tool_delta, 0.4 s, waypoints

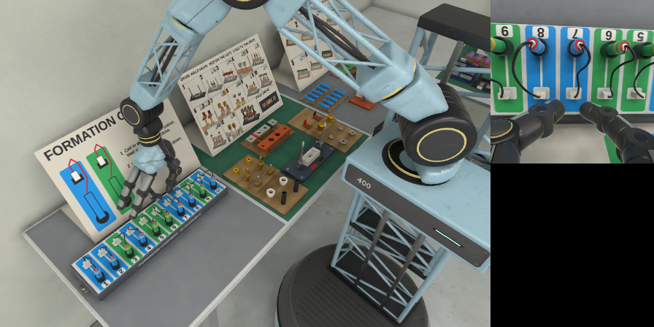R -238 839 731, 7 99 -16, -67 -7 -74, 17, tips 0 -21 176, 30 124 157, 0 19 178, -30 125 157. Base. Camera 915, 0 70 71, 100 -1 0

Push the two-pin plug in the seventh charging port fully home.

R508504511500500500500t500500500i500500500m500499499r500500500 B500500500
